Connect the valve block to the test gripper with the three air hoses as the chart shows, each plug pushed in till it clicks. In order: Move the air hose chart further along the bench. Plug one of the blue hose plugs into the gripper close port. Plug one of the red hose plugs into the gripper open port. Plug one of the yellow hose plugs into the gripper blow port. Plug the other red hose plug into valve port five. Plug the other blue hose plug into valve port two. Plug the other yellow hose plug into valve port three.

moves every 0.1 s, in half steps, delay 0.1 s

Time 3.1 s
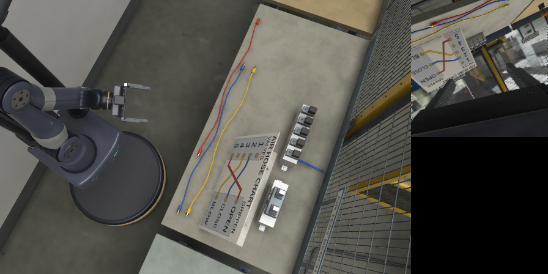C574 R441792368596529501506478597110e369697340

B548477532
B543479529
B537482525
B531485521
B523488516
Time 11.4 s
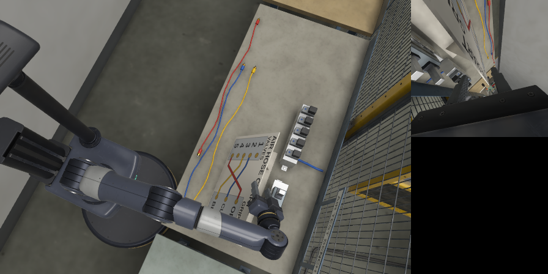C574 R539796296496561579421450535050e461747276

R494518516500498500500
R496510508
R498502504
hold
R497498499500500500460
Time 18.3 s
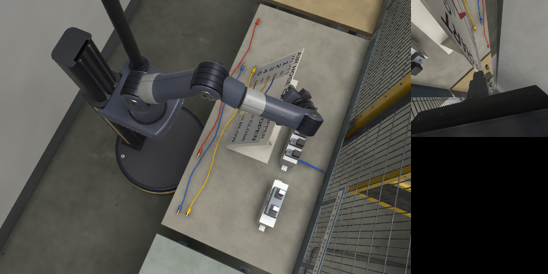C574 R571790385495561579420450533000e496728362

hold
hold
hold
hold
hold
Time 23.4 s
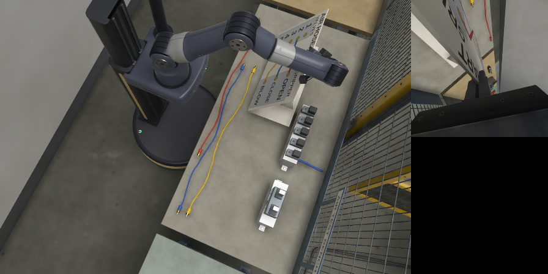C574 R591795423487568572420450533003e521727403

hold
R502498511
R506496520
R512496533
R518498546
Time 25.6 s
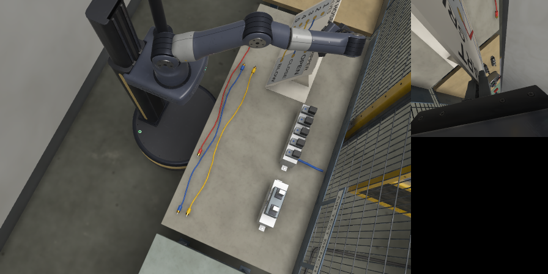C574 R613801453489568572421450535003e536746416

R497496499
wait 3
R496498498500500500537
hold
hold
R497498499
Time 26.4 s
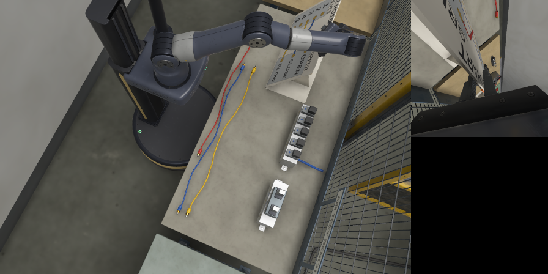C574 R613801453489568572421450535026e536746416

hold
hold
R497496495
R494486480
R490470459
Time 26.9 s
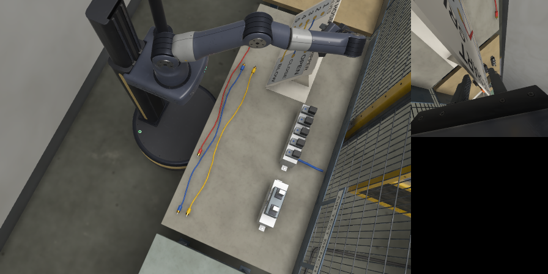C574 R613800451488568572421450535040e536746415

R487452437499500498500
R487446415496502498500
R492464395490508492500
R496490382483514489482
R495500374479516487500
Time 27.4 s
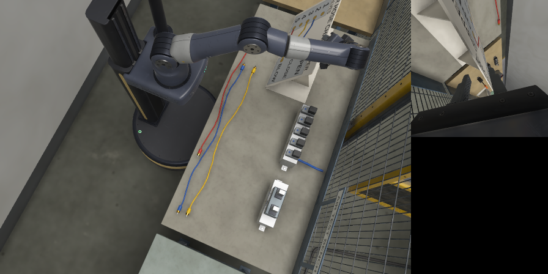C574 R611791427496574568421456543040e531739405

R490504372478514488500
R484506371476514489500
R479506375476514489500
R469504374474512491500
R463504376474510493500
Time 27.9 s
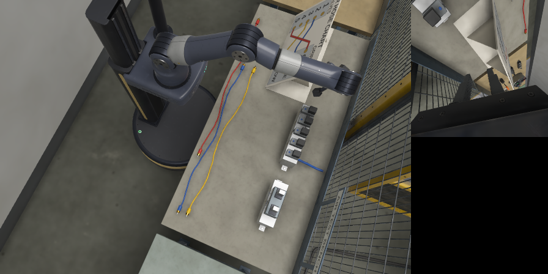C574 R607793392512586550424476560025e522732395

R457502377474508493500
R452502378472508494500
R447500381473506496500
R441500383473506499500
R435500387474504501500
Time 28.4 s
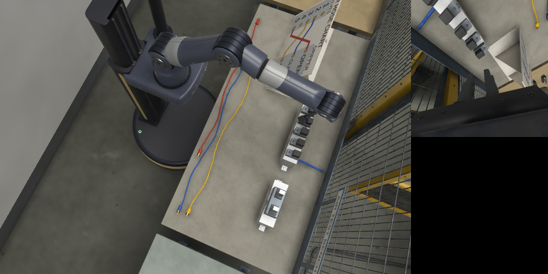C574 R594794360519594527428494569022e512725387

R428498392474504501500
R423500395474504501500
R420498397473502503500
R415496401474500505500
R411496406474500505500
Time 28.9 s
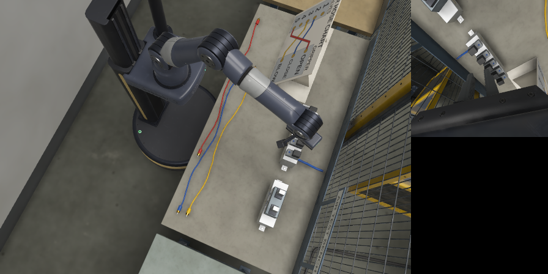C574 R574794331517598504429510570022e500719383

R405494412474498508500
R400494415474498508500
R398494419475498509500
R395494426476496511500
R390494429476496514500
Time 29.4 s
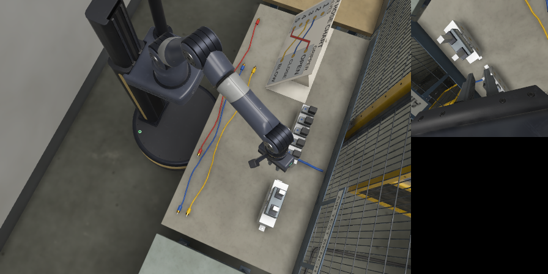C574 R550793310511598484427519566022e491714382

R388492433477496516500
R384492438477494516500
R382492446479492516500
R380492453481492518500
R379492458480492521500
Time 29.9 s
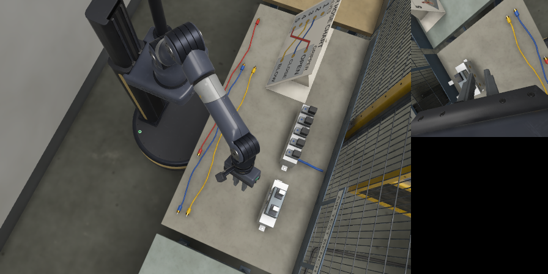C574 R519791292500593464421521557022e479709382

R375492463481490522500
R375492470482490524500
R372492477483490525500
R376492484485488524500
R382492492488488525500
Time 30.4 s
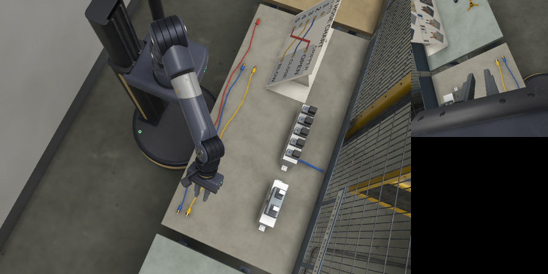C574 R485789283485584449412512546022e469705386

R398494498489490524500
R425496502493492519500
R452498503496494512500
R475498502
hold
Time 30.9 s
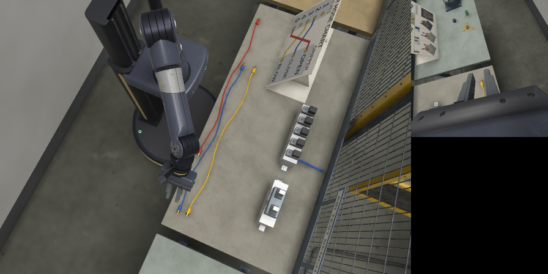C574 R464788283477577441407500537022e462702390

hold
hold
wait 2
R503500501
hold
hold
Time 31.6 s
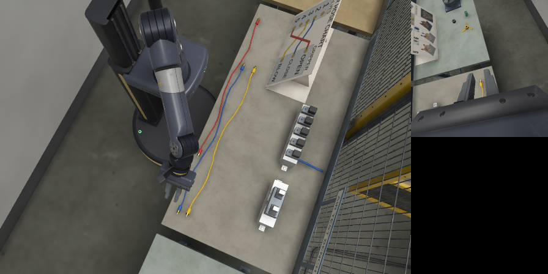C574 R464788283476577441407500538022e462702390

R498500501
R498504501
R500510500e500510500
R500520500e501522502
R501530502e499534503
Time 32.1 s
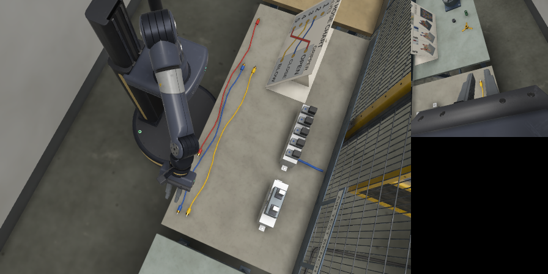C574 R464791283476577441407500538022e462705390

R499540503e500540500
R498548501e501542497
R500550500e501542494
R500546500e501542497
R501540502e500542500
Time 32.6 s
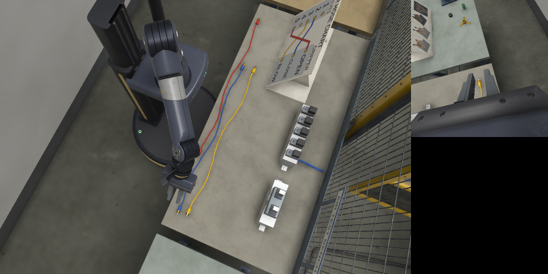C574 R464803283476577441407500538022e462716389

R499540503e499542503
R498540501e499542503
R498542501e500542500
R500540500e500540500
R501540502e500540500
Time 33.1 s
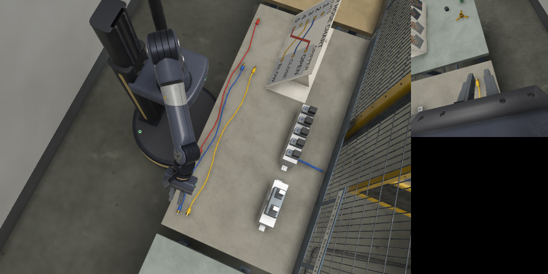C574 R464815283476577441407500538022e462727389

R501538502e501540502
R500538500e500540500
R500540500e500540500
R498542501e500542500
R498538501e499540503
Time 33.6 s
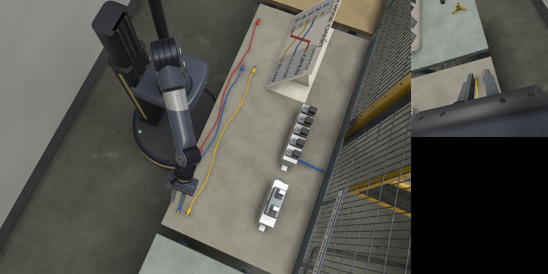C574 R464826283476577441407500538022e462738389

R500538500e500540500
R501540502e500540500
R501538502e501540502
R498538501e499542503
R500536500e499542503
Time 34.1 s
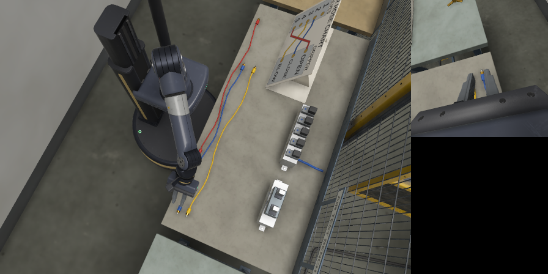C574 R464837283476577441407500538022e462749390

R500530500e499540506
R500518500e499528506
R498508501
hold
hold
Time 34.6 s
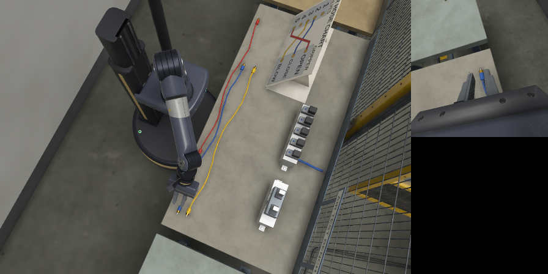C574 R464841283476577441407500538022e462755390

hold
hold
R501514497
R501528494498500501500
R502538492498502501500
R502538492
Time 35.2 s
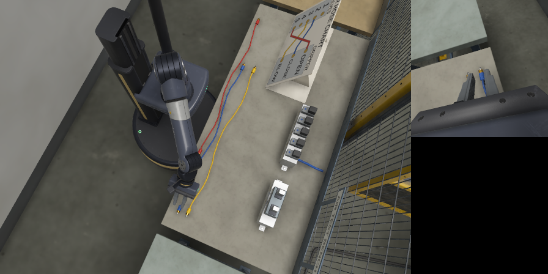C574 R464846282476577441408500538022e463757387

R501536494501502502500
R501526497
R501512497
hold
R500500500
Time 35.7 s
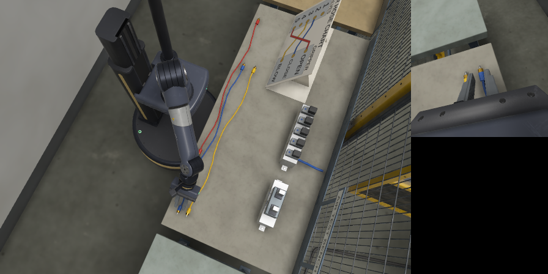C574 R465852280475577442408499539022e464759383

hold
R500502500
R499512498
R496524498
R496528498499502498500
R498526497
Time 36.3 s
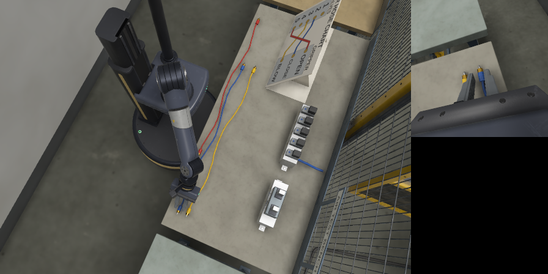C574 R464856280475577441408500540022e464760380

R498520497
R498512497
R499504498
hold
hold
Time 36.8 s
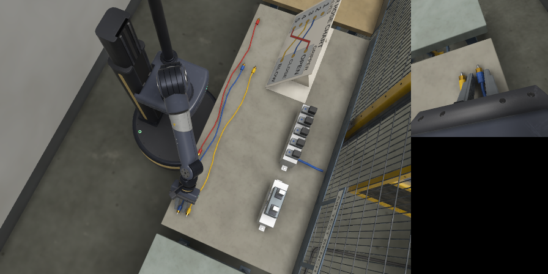C574 R464860279475577441408500540022e464761378

R499500503500500500478
hold
hold
hold
R500498500
hold
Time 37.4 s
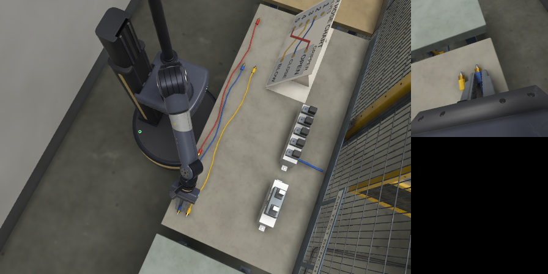C574 R464860279475577441408500540013e464761378

hold
R500482500500498500500
R503462501500492500500
R511440505500482500500
R524428508500472500500
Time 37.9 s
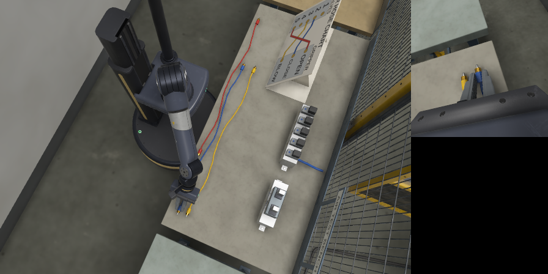C574 R464856279476577441407500538013e464760380

R552438513500454500500
R578460520502440499500
R593478527502432499500
R594488529500430500500
R598494531500430500500
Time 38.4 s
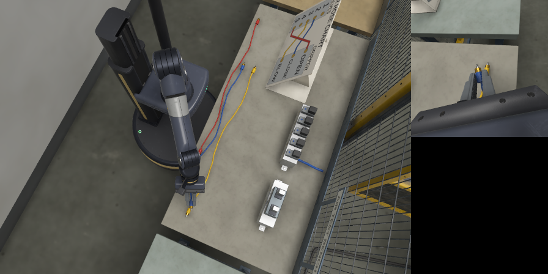C574 R482842284508577437401500488013e461754393

R598496531502430499500
R602496531502430499500
R605498528501430497500
R615502525502432499500
R619504517500434500500
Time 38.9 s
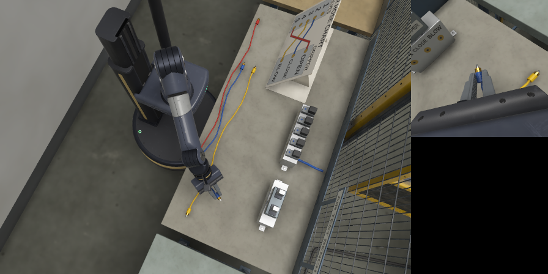C574 R509841292544577454427500431013e464756390

R611508505500448500500
R598510495502464499500
R574510492502476499500
R549506494499484498500
R523502499
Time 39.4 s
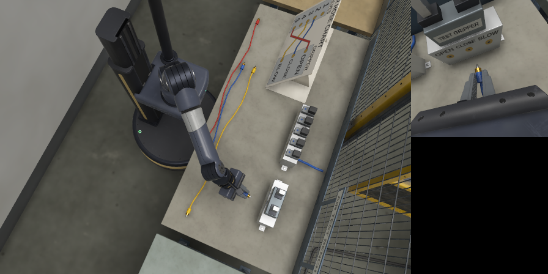C574 R535843292557578473458500409013e472762379

hold
R500500500
hold
R500500500
R507508500
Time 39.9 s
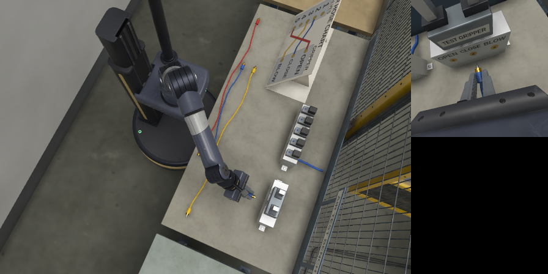C574 R537843291558577474459500409013e473763378

R516518499502498499500
R522524497
R522522497
R521514496
R518506495
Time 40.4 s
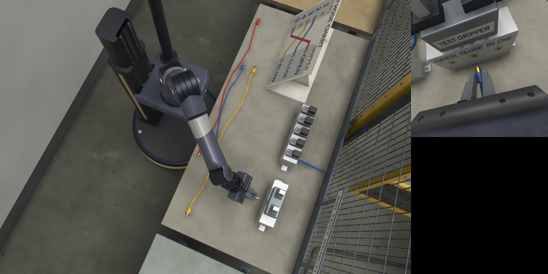C574 R542849291558577475460501408013e476766374

R516500494
R513498494
R513498494
R513498494
R512498497
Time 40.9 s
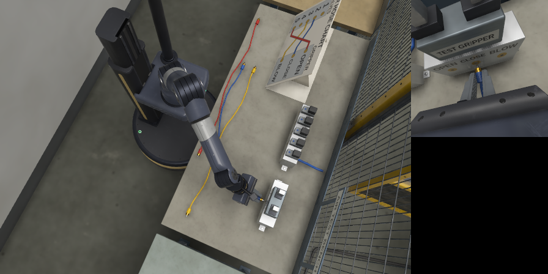C574 R546849289559577475460501408013e478768373

R513500494
R514500493
R518500491
R519500492
R521500491
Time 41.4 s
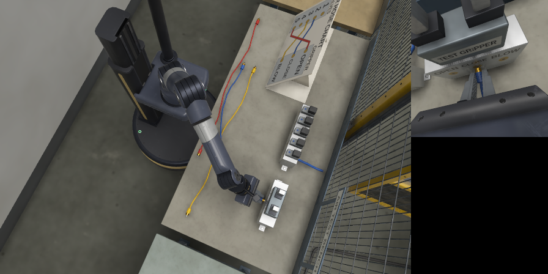C574 R547849288558578476461501408013e480769372

hold
hold
R507500496
R502500499
R498500501
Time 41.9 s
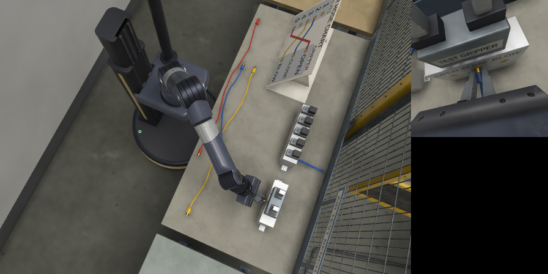C574 R548849288558578476460501408013e480769372

R495500503
hold
hold
R500500500
R503500498501498502510
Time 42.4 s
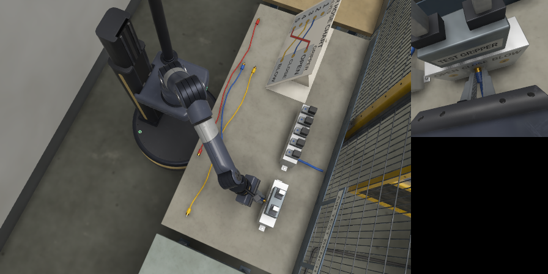C574 R548849288559577475460500408013e479768372

R503500498501500502508
hold
hold
R498494501
R492482506
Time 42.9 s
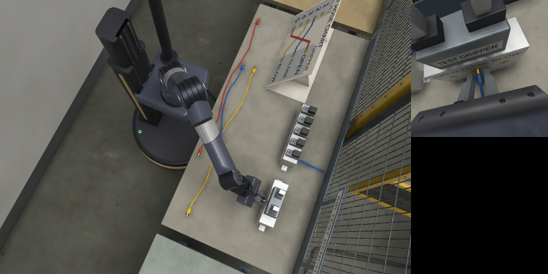C574 R549849288558578475460501408021e480769372

R482466509
R466448518500506500500
R449440529500514500500
R428454548500532500500
R412476563501550502500
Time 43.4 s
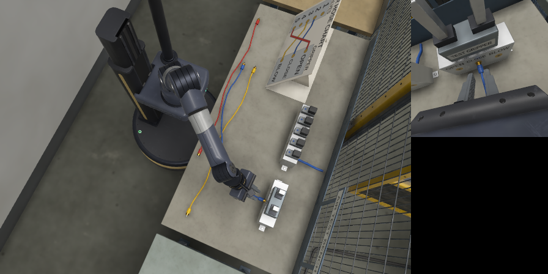C574 R538837294555577468449501414021e472760384

R403490571501560502500
R400496574502562503500
R406500572502562503500
R408502571501564502500
R416508568501562502500
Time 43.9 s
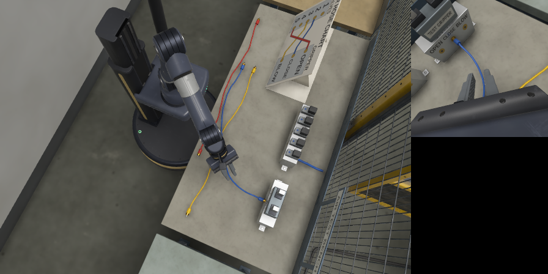C574 R515836311532578447414501449021e463751407

R421514565504560502500
R423518565504562502500
R426520566502564503500
R431522563501562502500
R438520555499556503500
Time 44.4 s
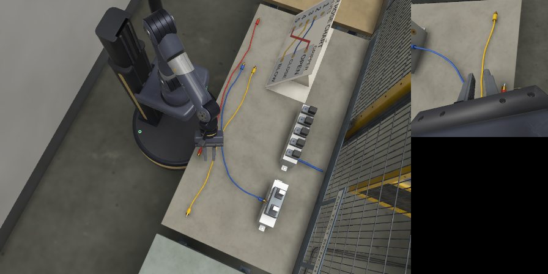C574 R494840329498580440400501504021e455749423

R451516545501544502500
R466512532501532502500
R479508519501518502500
hold
hold
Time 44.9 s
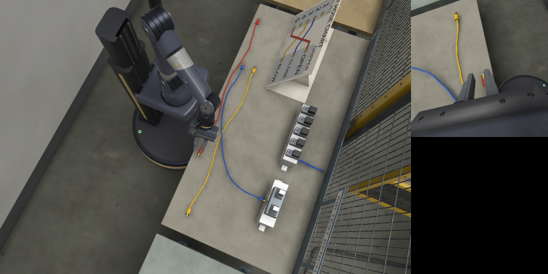C574 R484844338480580443406500534021e452749426

hold
hold
R502518503500502500500
R503536505500504500500
R503548505500504500500
R502552506500504500500
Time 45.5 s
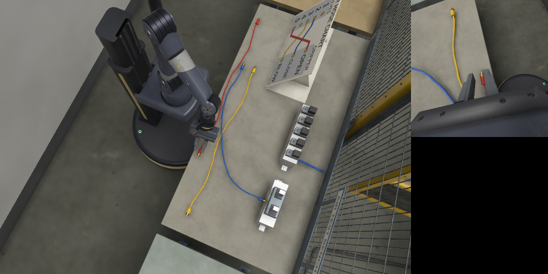C574 R485849339479580444407500535021e454749424

R501548504
R501538502500502500500
R500524500
R500514500
R500508500
